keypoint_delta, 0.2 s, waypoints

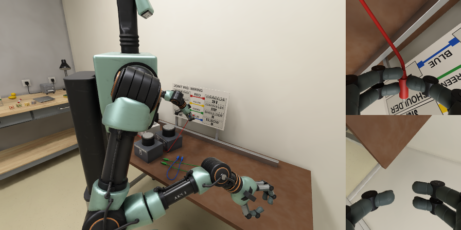R 321 481 397, 79 61 1, 57 -75 35, 23, tips 0 -20 129, 12 19 131, -12 20 131. L 156 481 1142, 52 75 40, -18 -36 91, 4, tips 0 12 128, 12 -9 130, -12 -11 130. Base. Camera 717, 1 38 93, 100 -2 0

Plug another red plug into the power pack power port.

R500500500498504498503497501t500500500i500500500m500500500 L493487479525471508517476520t500485491i500513492m500513492 B500500500
